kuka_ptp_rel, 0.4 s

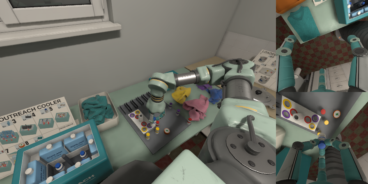R joints 84 76 -100 128 -128 93 31, 342 -361 195, -2 2 -100, -99 10 2, 16, tips 0 -17 146, 14 8 146, -13 8 145. L joints -14 133 16 85 -85 111 -119, 412 465 542, 0 0 -100, 0 -100 0, 142, tips 0 82 147, 71 -41 147, -71 -41 147. Torso joints 487. Base. Head -38 41. Camera 91 -52 730, 59 -46 -66, -62 -79 0

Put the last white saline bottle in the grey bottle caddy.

R: PTP_REL {A1 3.04, A2 -14.72, A3 3.91, A4 1.87, A5 2.22, A6 6.39, A7 13.54}
R: GRIP(1.1)
L: PTP_REL {A1 0.09, A2 -0.08, A3 -0.03, A4 0.13, A5 -0.04, A6 -0.04, A7 0.08}
